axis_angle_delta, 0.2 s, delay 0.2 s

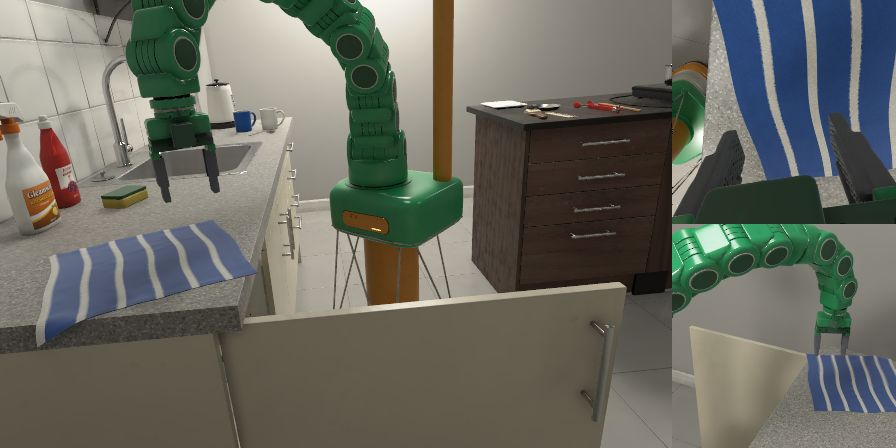R 678 80 1021, -1 0 -100, 93 -36 -1, 70. Camera 1055 770 1214, -68 -64 -35, -66 74 -8

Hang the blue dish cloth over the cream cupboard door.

position: 0.0 0.0 -0.9; rotation: 0.05 0.07 -1.00 0.1
